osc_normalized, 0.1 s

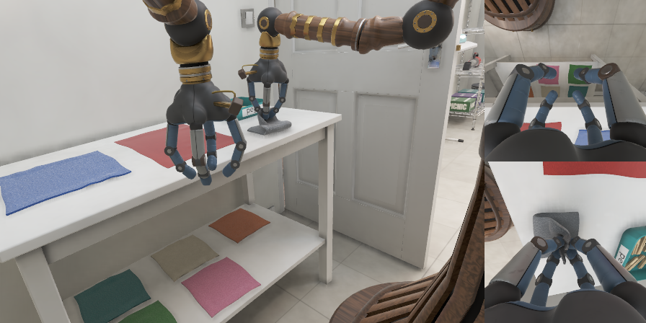R 627 -48 863, 16 -1 -99, 66 -75 11, 8, tips 0 -15 181, 12 3 180, 1 12 180, -15 -2 181. L 388 376 858, 0 0 -100, -70 71 0, 54, tips 0 37 179, 37 0 179, 0 -37 179, -37 0 179. Camera -125 718 1107, 71 -60 -36, -67 -74 -9

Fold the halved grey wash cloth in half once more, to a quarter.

[0.019, 0.004, -0.057, 0.005, 0.009, -0.003, 1.00, 0.000, 0.000, 0.000, 0.000, 0.000, 0.000, 0.000, 0.000, 0.000, 0.000, 0.000, 0.000, 0.000, 0.000, 0.000, 0.000, 0.000, 0.000, 0.44, 0.000, 0.000, 0.000, 0.000, 0.000, 0.000, 0.000, 0.000, 0.000, 0.000, 0.000, 0.000]
